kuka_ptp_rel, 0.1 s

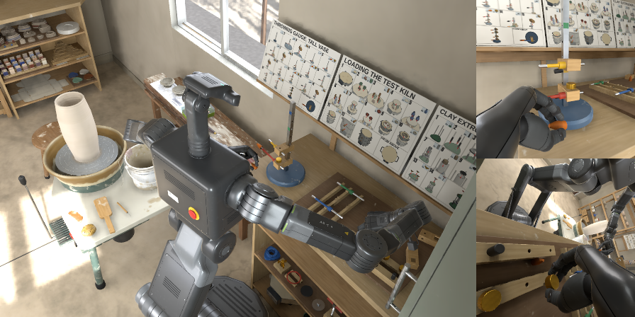R joints 55 66 -64 66 120 -93 -142, 408 -433 83, 27 23 -94, -64 77 0, 17, tips 15 31 124, 24 65 126, 6 63 125, -10 42 56, -22 41 51. L joints 16 60 -53 109 8 4 80, 403 139 61, 17 -73 -66, -88 19 -44, 9, tips 15 -34 125, 24 -59 126, 6 -58 126, -10 -42 59, -21 -40 54. Torso joints 381. Base. Camera -613 -739 1315, 54 51 -67, 69 -72 0

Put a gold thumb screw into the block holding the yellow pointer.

R: PTP_REL {A1 0.84, A2 0.18, A3 -0.42, A4 3.73, A5 0.48, A6 1.89, A7 4.03}
R: GRIP(2.1)
L: PTP_REL {A1 0.04, A2 0.05, A3 -0.01, A4 0.08, A5 0.02, A6 -0.05, A7 0.03}
L: GRIP(0.0)
